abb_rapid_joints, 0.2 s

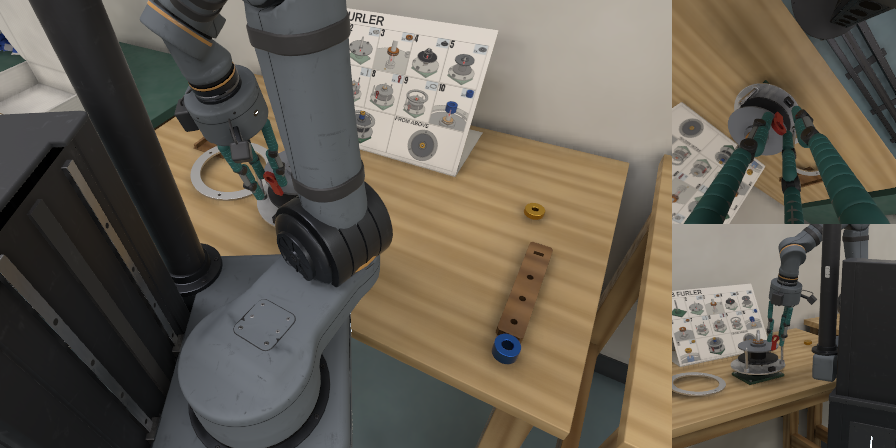R joints -57 -76 -2 128 -33 59 -21, 20 364 164, 13 21 -97, -49 -84 -24, 36. Torso joints 697. Base. Camera 174 -219 631, -5 71 -70, 100 1 -6
MoveAbsJ [-57.1,-76.3,-1.6,128.3,-33.4,59.4,-21.4], vmax, fine, tool0;
g_MoveTo 35.7;
Set_torso [696.8];
Set_base [0.0,0.0,0.0];

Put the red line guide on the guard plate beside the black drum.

MoveAbsJ [-57.5,-78.1,3.4,133.8,-34.5,47.5,-10.3], vmax, fine, tool0;
g_MoveTo 33.1;
Set_base [-0.1,0.0,0.0];
